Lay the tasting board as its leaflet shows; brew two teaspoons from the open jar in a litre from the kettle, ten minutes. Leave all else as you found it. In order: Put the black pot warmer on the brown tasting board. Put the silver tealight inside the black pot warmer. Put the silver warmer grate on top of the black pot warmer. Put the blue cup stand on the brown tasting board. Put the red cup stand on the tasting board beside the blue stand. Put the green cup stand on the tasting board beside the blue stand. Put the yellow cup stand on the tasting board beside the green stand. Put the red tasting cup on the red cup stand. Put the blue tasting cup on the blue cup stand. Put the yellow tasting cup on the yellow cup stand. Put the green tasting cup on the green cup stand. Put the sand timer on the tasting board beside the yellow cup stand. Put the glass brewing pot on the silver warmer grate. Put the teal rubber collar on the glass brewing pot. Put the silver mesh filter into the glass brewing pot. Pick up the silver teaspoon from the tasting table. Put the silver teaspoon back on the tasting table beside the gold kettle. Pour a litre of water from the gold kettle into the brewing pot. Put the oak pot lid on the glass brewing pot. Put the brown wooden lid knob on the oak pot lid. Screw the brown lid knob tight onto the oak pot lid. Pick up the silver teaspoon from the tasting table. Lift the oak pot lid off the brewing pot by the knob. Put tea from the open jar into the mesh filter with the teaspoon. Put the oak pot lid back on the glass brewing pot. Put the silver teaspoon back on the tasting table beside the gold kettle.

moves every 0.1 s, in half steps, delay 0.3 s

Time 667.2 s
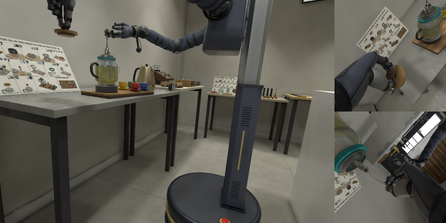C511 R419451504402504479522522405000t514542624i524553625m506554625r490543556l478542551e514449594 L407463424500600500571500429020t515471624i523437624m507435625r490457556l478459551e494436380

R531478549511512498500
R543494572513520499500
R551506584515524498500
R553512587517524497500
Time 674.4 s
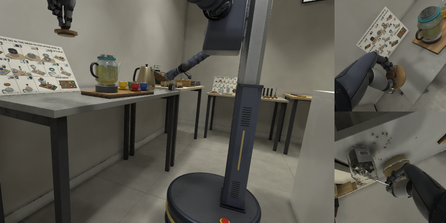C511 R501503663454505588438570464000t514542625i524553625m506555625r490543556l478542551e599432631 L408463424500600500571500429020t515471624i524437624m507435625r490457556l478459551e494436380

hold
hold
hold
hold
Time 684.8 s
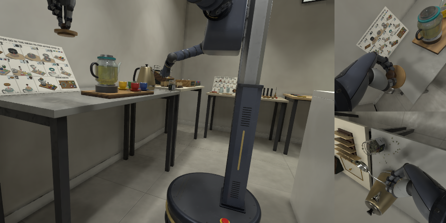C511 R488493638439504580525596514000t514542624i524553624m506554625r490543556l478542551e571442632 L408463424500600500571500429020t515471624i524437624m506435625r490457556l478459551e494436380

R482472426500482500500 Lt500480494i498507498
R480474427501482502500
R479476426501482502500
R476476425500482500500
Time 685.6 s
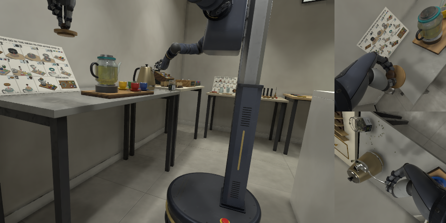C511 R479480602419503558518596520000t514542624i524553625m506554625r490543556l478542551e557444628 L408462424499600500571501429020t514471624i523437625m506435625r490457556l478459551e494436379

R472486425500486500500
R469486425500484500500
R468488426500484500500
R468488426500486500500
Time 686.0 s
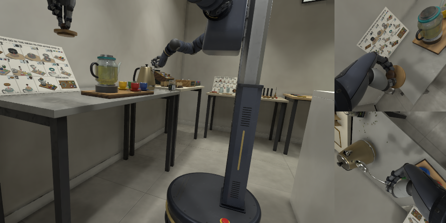C511 R472477585413503548516596521000t514542624i524553625m506554625r490543556l478542551e544446622 L408463424499600500571501429020t514471624i523437625m506435625r490457556l478459551e494436379

R470488427500486500500
R470488427500484500500
R469488425500484500500
R468488426500484500500
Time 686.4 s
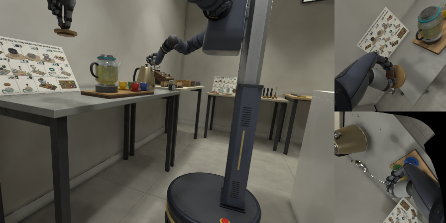C511 R465474568408503538513596523000t514542624i524553625m506554625r490543556l478542551e531448613 L408463424499600500571501429020t514471624i523437625m506435625r490457556l478459551e494436379

R468490426500484500500
R468490426498484501500
R468490426498484501500
R469492428500484500500
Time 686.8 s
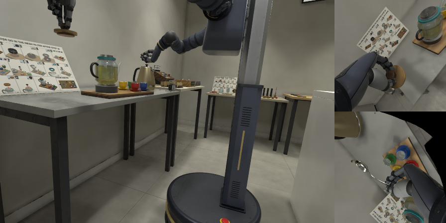C511 R458471551404503527510596525000t514542624i524553625m506554625r490543556l478542551e520448603 L408463424499600500571501429020t514471624i523437625m506435625r490457556l478459551e494436379

R469494428500486500500
R466496427500486500500
R465496425500486500500
R465498425500486500500
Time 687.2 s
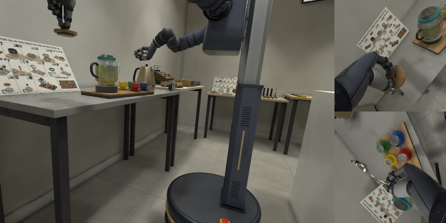C511 R450470534401503516507597525000t514542624i524553625m506554625r490543556l478542551e512447592 L408463424499600500571501429020t514471624i523437625m506435625r490457556l478459551e494436379

R464500428498486501500
R464502428497488499500
R464502428497488499500
R464504428498488501500
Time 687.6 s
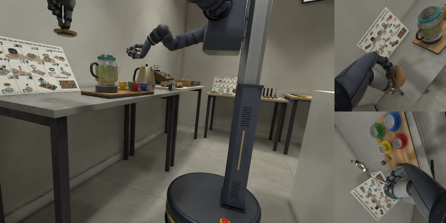C511 R443469519400503507505597526000t514542624i524553625m506554625r490543556l478542551e507447583 L408463424499600500571501429020t514471624i523437625m506435625r490457556l478459551e494436379

R462506429500488500500
R462506429499486498500
R462506429497486499500
R463506434497488499500
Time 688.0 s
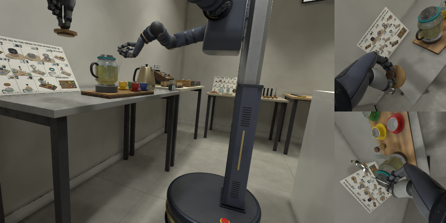C511 R434470501400503498502597525000t514542624i524553625m506554625r490543556l478542551e502446567 L408463424499600500571501429020t514471624i523437625m506435625r490457556l478459551e494436379

R469506444500490500500
R477506456500492500500
R486504471
R492502484497496499500
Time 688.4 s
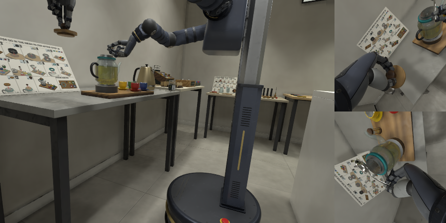C511 R426472486401503489501597524000t514542624i524553625m506554625r490543556l478542551e500445555 L407463424499600500571501429020t514471624i523437625m506435625r490457556l478459551e494436379

R496500493
hold
Rt503515495i497492497m500492496
hold
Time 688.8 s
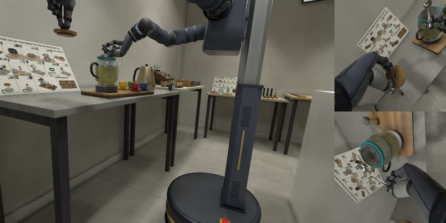C511 R423472481401504486500597523000t514542624i524553625m506554625r490543556l478542551e500445551 L408463424499600500571501429020t514471624i523437625m506435625r490457556l478459551e494436379

hold
R500496500497500499500
R500492500493502500500
R500486500485502498500
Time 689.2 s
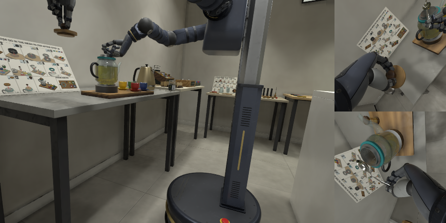C511 R423472481401504486500597523000t514542625i523553625m507553625r490543556l478542551e500445551 L408463424500600500571501429020t514471624i523437625m506435625r490457556l478459551e494436379

R500484500476500496500
R499482503471500495500e500498526
R499480503471500495500e498484530
R500478504471500495500e497478533 L501498502
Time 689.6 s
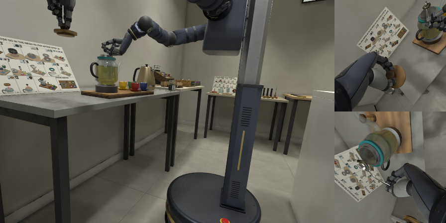C511 R423470481401504486502599511000t514542625i523553625m507553625r490543556l478542551e500446553 L408463424500600500571501429020t514471624i523437625m506435625r490457556l478459551e494436379

R500480504471500495500e499478536
R498480508471500495500e500478538
R499480510469498496500e500480538
R499482510469500496500e502482537
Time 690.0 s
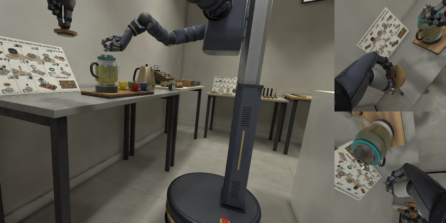C511 R423466481401505486507599489000t514542625i523553625m507553625r490543556l478542551e500442559 L408463424499600500571501429020t514471624i523437625m506435625r490457556l478459551e494436379

R499482513471500495500e504482536
R499482513471500495500e506480539
R499484513471500495500e506486536
R498484515471498495500e510504534
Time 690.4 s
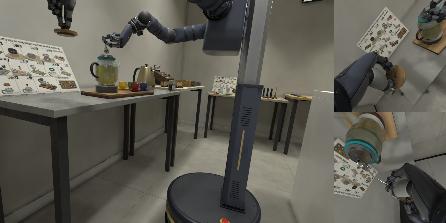C511 R422462484401505484510593466000t514542625i523553625m507553625r490543556l478542551e500437568 L408462424500600500571501429020t514471624i523437625m506435625r490457556l478459551e494436379

R497484518469498496500e512516535
R497486521469500496500
R497488521471500495500
R498488520471500495500
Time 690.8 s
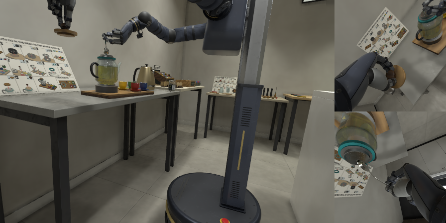C511 R422458487402505483514583446000t514542625i523553625m507553625r490543556l478542551e502437575 L408463424500600500571501429020t514471624i523437625m506435625r490457556l478459551e494436379

R497490521469500496500t501515494
R496492524469500496500
R497490525471500495500
R497490525471500495500
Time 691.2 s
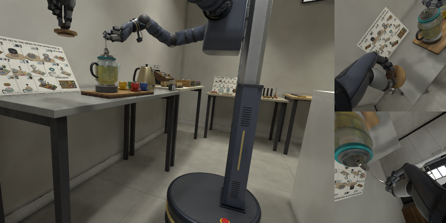C511 R421456491402506482517569430000t514542625i523553625m507553625r490543556l478542551e504441580 L408463424500600500571501429020t514471624i523437625m506435625r490457556l478459551e494436379

R495490527469500496500
R495492527469500496500
R496492528469500496500
R495494529469500496500
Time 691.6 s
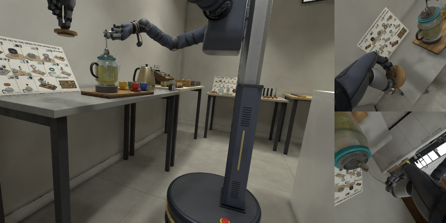C511 R420453497402505481519548414000t514542624i523553625m507553625r490543556l478542551e510447588 L408463424500600500571501429020t514471624i523437625m506435625r490457556l478459551e494436379

R495494527471500495500
R497496521477500498500
R498498515486500500500
hold
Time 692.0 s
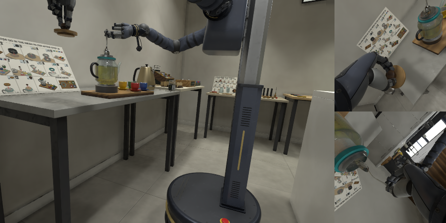C511 R419452502402505480521529406000t514542624i523553625m507553625r490543556l478542551e513450592 L408463424500600500571501429020t514471624i523437625m506435625r490457556l478459551e494436379

hold
hold
hold
hold
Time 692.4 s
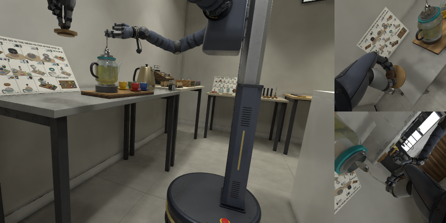C511 R419452505402504479521520404000t514542624i523553625m507553625r490543556l478542551e515450595 L408463424500600500571501429020t514471624i523437625m506435625r490457556l478459551e494436379

hold
hold
hold
hold
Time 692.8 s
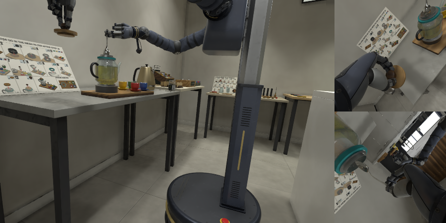C511 R419452505402504479521520404000t514542624i523553625m507553625r490543556l478542551e515450595 L408463424500600500571501429020t514471624i523437625m506435625r490457556l478459551e494436379

hold
hold
hold
hold
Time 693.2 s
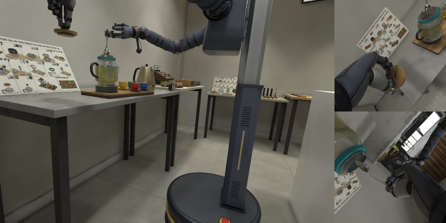C511 R419452505402504479521520404000t514542624i523553625m507553625r490543556l478542551e515450595 L408463424500600500571501429020t514471624i523437625m506435625r490457556l478459551e494436379

hold
hold
Ri499493497
hold
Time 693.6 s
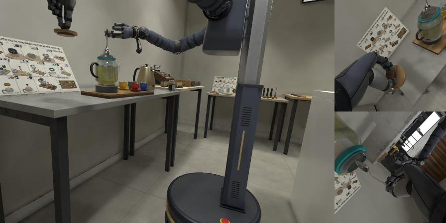C511 R419452505402504479521520404000t514542624i523553625m507553625r490543556l478542551e515450595 L408463424500600500571501429020t514471624i523437625m506435625r490457556l478459551e494436379

hold
hold
hold
hold
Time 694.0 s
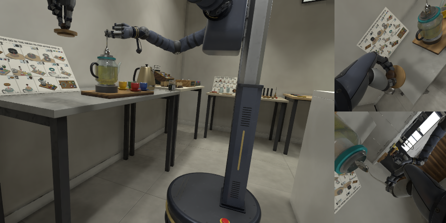C511 R419452505402504479521520404000t514542624i524553625m507553625r490543556l478542551e515450595 L408463424500600500571501429020t514471624i523437625m506435625r490457556l478459551e494436379

Lt502480494m500510496
hold
hold
hold
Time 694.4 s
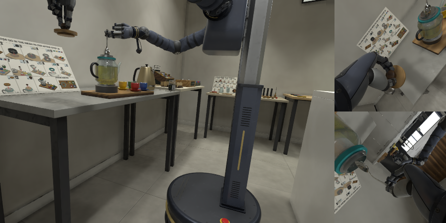C511 R419452505402504479521520404000t514542624i524553625m507553625r490543556l478542551e515450595 L408463424500600500571501429020t514471624i523437625m506435625r490457556l478459551e494436379

hold
hold
hold
R501492502
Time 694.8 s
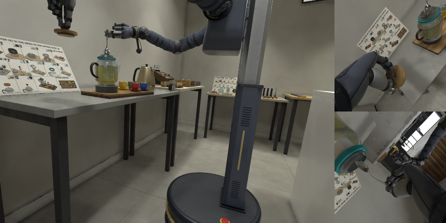C511 R419452505402504479521520404000t514542624i524553625m507553625r490543556l478542551e515450595 L408463424500600500571501429020t515471624i523437625m506435625r490457556l478459551e494436379

R500482500
R500466500
R504458502
R518470522508504497500
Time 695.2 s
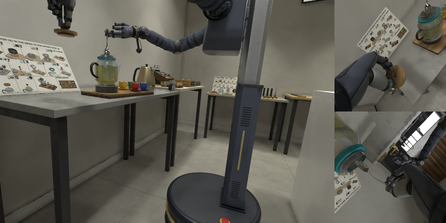C511 R419450505402504479521520404000t514542624i524553625m507553625r490543556l478542551e514449595 L408463424500600500571501429020t515471624i523437625m506435625r490457556l478459551e494436379

R534486543517512497500 L502498503
R547506563522518498500 L503498517500502500500
R555522576526522500500 L506496532
R559532579529522498500 L507494557500504500500
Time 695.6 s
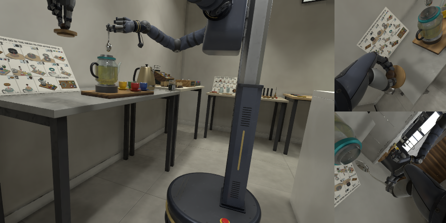C511 R421444508402506482519524405000t514542624i524553625m507553625r490543556l478542551e515447596 L407463424500600500571501429020t515471624i523437625m506435625r490457556l478459551e494436379

R559532579528522496500 L511492581500508500500
R556534578528522496500 L512492594500508500500
R556534578531522497500e548508536 L512490599500508500500e463510535
R557534580531522497500t503515495i498494498e550506535 L512490599500510500500
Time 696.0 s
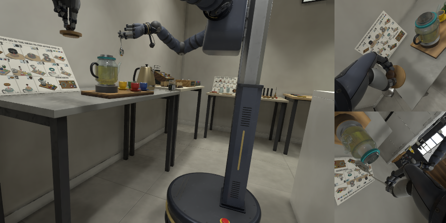C511 R435450527400509501503545411000t514542624i524553625m507553625r490543556l478542551e527450609 L409462436500600500568500427020t515471624i523437625m506435625r490457556l478459551e491438383

R557534582528524496500 L512490599500510500500
R555536584528524496500 L512492599500508500500
R552538583528522496500 L512492599500508500500
R552538586519520497500i499492497 L512492599500508500500
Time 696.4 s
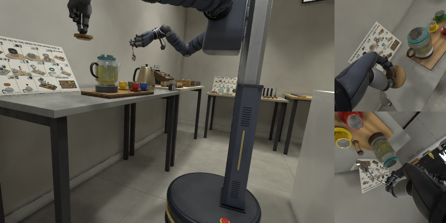C511 R446456543402508518491562422000t514542624i523553625m507553625r490543556l478542551e535451615 L411460455500600500564500423020t515471624i523437625m506435625r490457556l478459551e484440389

R550536587507518500500 L514494597500508500500
R550536587499518503500 L514498597500510500500
R549536590495516503500 L512500599500510500500
R545536590495516503500 L510508598502508499500
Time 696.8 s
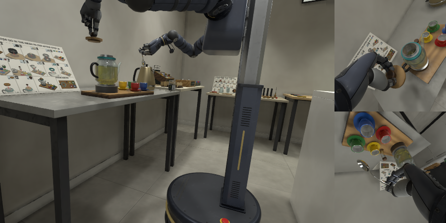C511 R457464563406506534481574435000t515542625i524554625m507553625r490543556l478542551e548451623 L414458477500600500559500419020t515471624i523437625m506435625r490457556l478459551e475443401

R543534591495516503500 L509514593501508502500
R542534589495516503500 L507526571501506502500
R542534589493516504500 L505532546500504500500t501481494e494508528
R542534589493516504500 L504526521
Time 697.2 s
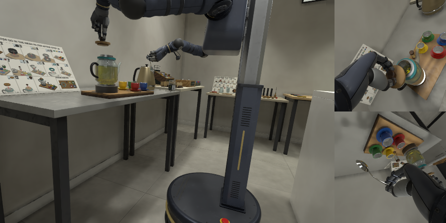C511 R468472583411505546471571436000t515542625i524553625m507553625r490543556l478542551e570449629 L416460499501600500553500415020t515471624i523437625m506435625r490457556l478459551e468444416

R542536589495514503500 L500516504t501479493i499509498m500511496
R540538590495514503500 Lt501480494i499508498
R541540588493514504500
R536544576493512504500 L502500499
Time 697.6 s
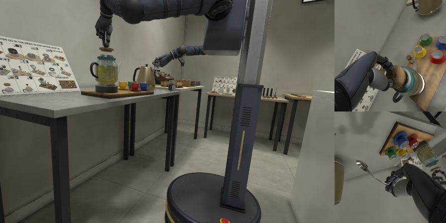C511 R478481606418505557460566437000t515542625i524553625m507553625r490543556l478542551e592439632 L417466508500600500551499414020t515471624i523437625m506435625r490457556l478459551e466447423

R532546565492506505500
R528546551491500508500
R524546542491496508500
R520544535491494508500 L500500500
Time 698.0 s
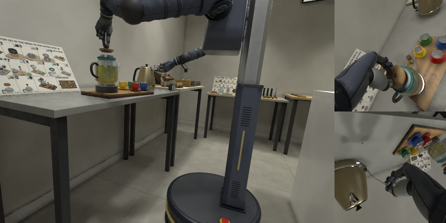C511 R486490624422505563453561436000t515542625i524553625m507553625r490543556l478542551e600433631 L417466508500600500551500414020t514470624i523437625m506435625r490457556l478459551e466447423

R519542530490494506500
R513534520492496505500 L500500500
R507522512
R505508504498498501500
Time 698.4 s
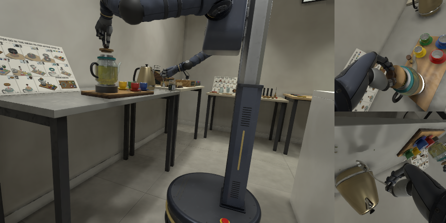C511 R491500632420505559452554430000t515542625i524553625m507553625r490543556l478542551e602433631 L417466508500600500551500414020t514470624i523437625m506435625r490457556l478459551e466447423

hold
R500500500
hold
L500500500
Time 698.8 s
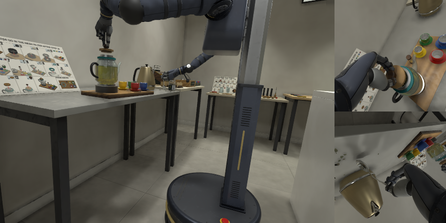C511 R492503633419506558453552429000t515542625i524553625m507553625r490543556l478542551e602434630 L417466507500600500551500414020t514470624i523437625m506435625r490457556l478459551e466447423

L500502500
L502508499
L502514499
L503516501
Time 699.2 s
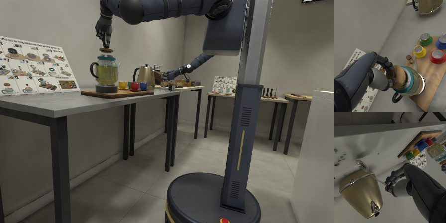C511 R492503633419506558453552429000t515542625i524553625m507553625r490543556l478542551e602434630 L417466508500600500551500414020t514470624i523437625m506435625r490457556l478459551e466447423

L503514501501500502500
L500512500
L499510498
L499508498
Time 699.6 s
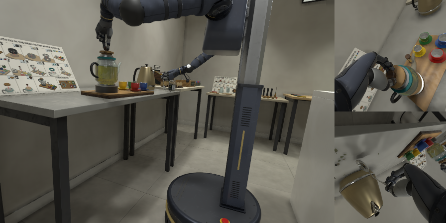C511 R492503633419506558453552429000t515542625i524553625m507553625r490543556l478542551e602434630 L417469508500600500551500414020t514470624i523437625m506435625r490457556l478459551e467448423

L500506500
L500504500
hold
hold
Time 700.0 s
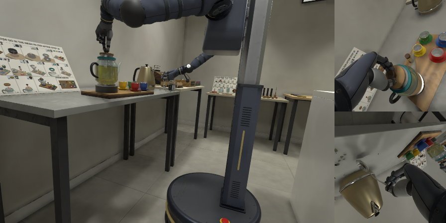C511 R492503633419506558453552429000t515542625i524553625m507553625r490543556l478542551e602434630 L417472507500600500551500414020t514470624i523437625m506435625r490457556l478459551e468450422

Lt501490497i499504499m500506498
Lt500501500i500501500m500501500
Lt500502500i500498500m500499500
Rt501515494 Lt500502500i500497500m500497500
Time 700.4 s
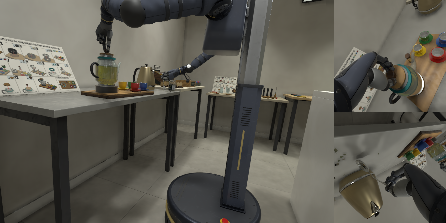C511 R492503633419506558453552429000t515542625i524553625m507553625r490543556l478542551e602434630 L417472508500600500551500414020t514471624i523437625m506435625r490457556l478459551e468450422

Lt500503500i500496500m500496500
Lt500505500i500495500m500494500r500501502l500501501
Li500496500m500497500r500503503l500502505
Li500497500r500502506l500501504
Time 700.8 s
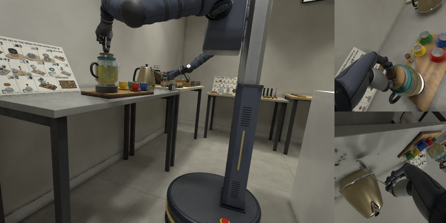C511 R492503633419506558453552429000t515542625i524553625m507553625r490543556l478542551e602434630 L417472508500600500551500414027t514474624i524434625m506432625r490457556l478459551e468450422

Lt501501500r500501504l500501503
Ll501501504
Lt501506500i500494500m500494500r500500502l501501504
Lt500506500r500500502l501500504
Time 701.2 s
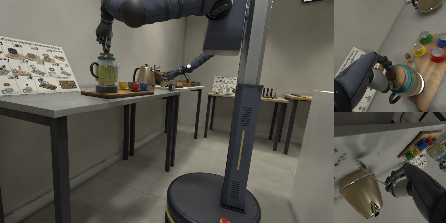C511 R492503633419506558453552429000t514542624i524553625m507553625r490543556l478542551e602434630 L417472508500600500551500414034t514478624i524429625m506428625r490460561l478460555e468450422

Li500495500r500500502l500500502
Lr500500502
Lr500500502
Lr500500502
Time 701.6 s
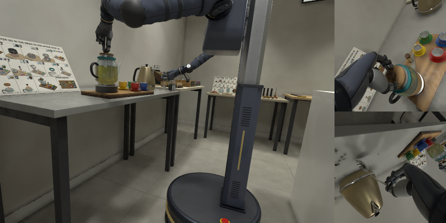C511 R492503633419506558453552429000t514542624i524553625m507553625r490543556l478542551e602434630 L417472508500600500551500414045t515483624i524424625m507423626r490460563l479461559e468450422

hold
hold
hold
hold
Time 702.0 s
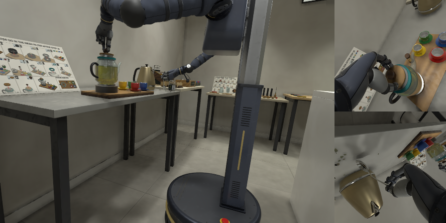C511 R492503633419506558453552429000t514542624i524553625m507553625r490543556l478542551e602434630 L417472508500600500551500414046t515484624i524423625m507422626r490460565l478461560e468450422

L500494500
L500486500
L502474499
L502460496
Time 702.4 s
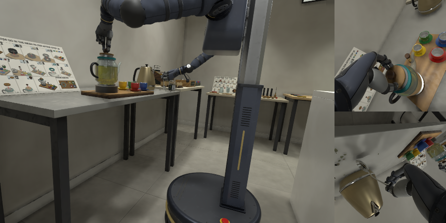C511 R492503633419506558453552429000t514542624i524553625m507553625r490543556l478542551e602434630 L417471508500600500551500414046t515484624i524423625m507422626r490460566l478461560e468449422

L513458480
L531468452500498500500
L543482430500494500500
L550492419499494498500
